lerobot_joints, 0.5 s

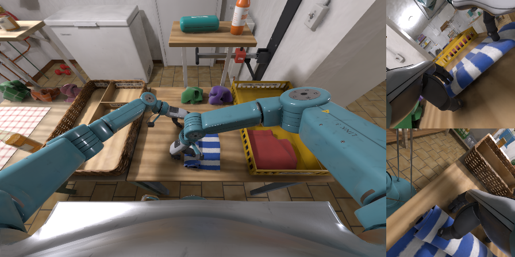R joints 77 11 -107 98 67 -54 4, 336 33 25, 0 -31 -95, 1 95 -31, 56, tips 15 11 124, 21 83 125, 4 82 125. L joints 54 20 -63 58 110 -56 -83, 507 34 26, 1 -34 -94, 0 94 -34, 54, tips 15 -12 124, 21 -82 125, 4 -82 125. Torso joints 339. Base. Head 0 57. Camera 127 0 581, 54 0 -84, 0 -100 0
{"right_j1.pos": 77.4, "right_j2.pos": 10.6, "right_j3.pos": -107.4, "right_j4.pos": 97.7, "right_j5.pos": 67.1, "right_j6.pos": -54.2, "right_j7.pos": 4.2, "right_grip.pos": 59, "right_thumb_x.pos": 15.2, "right_thumb_y.pos": 11.0, "right_thumb_z.pos": 124.5, "right_index_x.pos": 21.2, "right_index_y.pos": 82.8, "right_index_z.pos": 124.8, "right_middle_x.pos": 4.1, "right_middle_y.pos": 82.3, "right_middle_z.pos": 125.5, "left_j1.pos": 54.1, "left_j2.pos": 20.3, "left_j3.pos": -62.9, "left_j4.pos": 57.7, "left_j5.pos": 110.4, "left_j6.pos": -56.0, "left_j7.pos": -83.2, "left_grip.pos": 57, "left_thumb_x.pos": 15.1, "left_thumb_y.pos": -12.5, "left_thumb_z.pos": 124.2, "left_index_x.pos": 21.1, "left_index_y.pos": -81.8, "left_index_z.pos": 125.3, "left_middle_x.pos": 3.9, "left_middle_y.pos": -82.0, "left_middle_z.pos": 125.4, "t1.pos": 338.9, "forward.pos": 0.0, "left.pos": 0.0, "turn_left.pos": 0.0, "pan.pos": 0.0, "tilt.pos": 57.3}

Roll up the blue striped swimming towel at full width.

{"right_j1.pos": 79.5, "right_j2.pos": 9.8, "right_j3.pos": -109.3, "right_j4.pos": 97.9, "right_j5.pos": 68.8, "right_j6.pos": -57.2, "right_j7.pos": 5.0, "right_grip.pos": 34, "right_thumb_x.pos": 16.0, "right_thumb_y.pos": 27.1, "right_thumb_z.pos": 123.5, "right_index_x.pos": 21.2, "right_index_y.pos": 69.5, "right_index_z.pos": 124.6, "right_middle_x.pos": 4.1, "right_middle_y.pos": 71.3, "right_middle_z.pos": 124.5, "left_j1.pos": 52.1, "left_j2.pos": 17.2, "left_j3.pos": -59.2, "left_j4.pos": 52.4, "left_j5.pos": 114.7, "left_j6.pos": -57.8, "left_j7.pos": -90.0, "left_grip.pos": 32, "left_thumb_x.pos": 16.1, "left_thumb_y.pos": -29.2, "left_thumb_z.pos": 123.2, "left_index_x.pos": 21.1, "left_index_y.pos": -68.3, "left_index_z.pos": 124.4, "left_middle_x.pos": 4.0, "left_middle_y.pos": -72.0, "left_middle_z.pos": 124.4, "t1.pos": 339.3, "forward.pos": 0.0, "left.pos": -0.1, "turn_left.pos": 0.0, "pan.pos": 0.1, "tilt.pos": 57.3}
